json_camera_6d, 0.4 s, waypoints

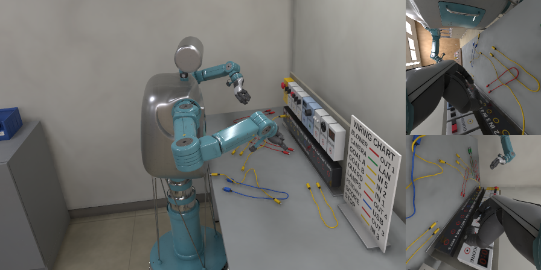R 321 42 1433, 73 59 35, -8 -43 90, 12, tips 17 28 106, 18 66 107, 7 44 74. L 247 -173 1960, 68 73 8, 37 -44 82, 11, tips 17 -28 106, 18 -66 108, 6 -44 75. Base. Camera 921, -9 -89 -44
{"right": {"position": [0.321, 0.042, 1.433], "rotation": [-0.679, 0.684, 0.267, -0.081, -0.432, 0.898], "gripper": 0.012, "thumb": [0.017, 0.028, 0.106], "index": [0.018, 0.066, 0.107], "middle": [0.007, 0.044, 0.074]}, "left": {"position": [0.247, -0.173, 1.960], "rotation": [-0.628, 0.530, 0.569, 0.372, -0.438, 0.819], "gripper": 0.011, "thumb": [0.017, -0.028, 0.106], "index": [0.018, -0.066, 0.108], "middle": [0.006, -0.044, 0.075]}, "base": [0.000, 0.000, 0.000]}

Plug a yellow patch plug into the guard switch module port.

{"right": {"position": [0.321, 0.041, 1.433], "rotation": [-0.679, 0.684, 0.267, -0.082, -0.432, 0.898], "gripper": 0.012, "thumb": [0.017, 0.028, 0.106], "index": [0.018, 0.066, 0.108], "middle": [0.007, 0.044, 0.074]}, "left": {"position": [0.226, -0.090, 1.867], "rotation": [-0.412, 0.384, 0.826, 0.770, -0.338, 0.541], "gripper": 0.012, "thumb": [0.017, -0.028, 0.107], "index": [0.018, -0.066, 0.107], "middle": [0.006, -0.044, 0.075]}, "base": [0.000, 0.000, 0.000]}
